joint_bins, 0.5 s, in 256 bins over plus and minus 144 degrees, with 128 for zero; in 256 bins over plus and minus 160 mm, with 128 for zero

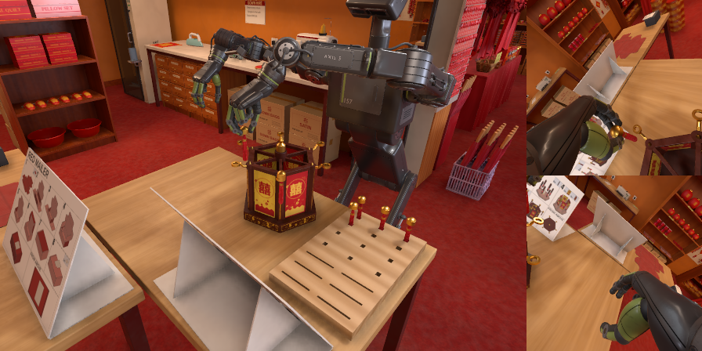R joints 137 80 -119 109 85 -71 30, 462 -398 265, 1 1 -100, 100 -1 1, 53, tips 15 13 124, 24 80 125, 6 81 125, -10 41 66, -22 39 60. L joints 111 6 -97 63 94 -61 29, 596 -77 289, 0 -3 -100, -85 53 -2, 14, tips 15 -32 124, 24 -61 125, 6 -61 125, -10 -43 55, -22 -42 51. Torso joints 408. Base. Camera 1169 531 626, -63 -59 -50, -68 73 0

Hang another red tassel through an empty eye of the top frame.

128 128 128 128 128 128 128 140 128 128 128 128 128 128 128 128 128 128 128 128 128 128 128 128 123 127 122 129 128 127 1 128 128 128 128 128 128 128 128 128 128 128 128 128 128 128 127 128 128 128
